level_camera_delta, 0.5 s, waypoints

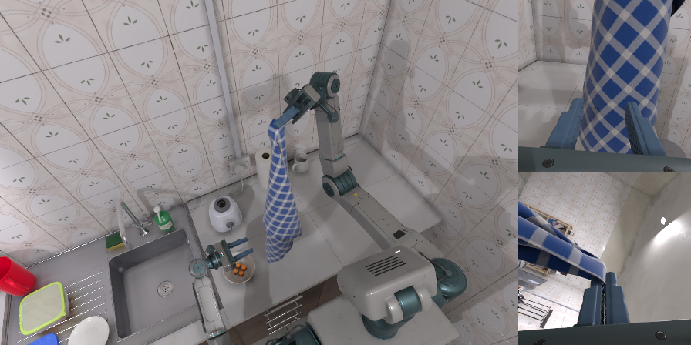R 8 529 587, -67 1 -74, 37 -86 -35, 2. L -135 1119 532, 89 8 45, 45 0 -89, 42. Camera 2236, -6 77 63, 100 8 0

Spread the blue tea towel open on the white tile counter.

R522497467506464514498 L503509493501511498499
